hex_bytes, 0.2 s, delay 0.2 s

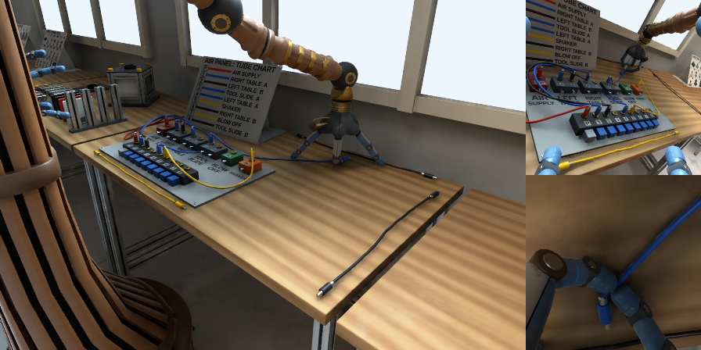R 240 503 1120, 0 100 0, 20 0 98, 0, tips 0 -9 164, 141 0 162, 0 10 164, -140 0 163. L -663 261 1173, 98 -1 19, 5 -95 -32, 195, tips 0 110 179, 110 0 179, 0 -109 179, -109 0 179. Camera 505, 0 44 90, 100 0 0

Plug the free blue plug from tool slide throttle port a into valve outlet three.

7F57FE7EC800800800FFF8008008007FB80080D80080080082F800814800800800800800800000800800800800800800800800800800800800
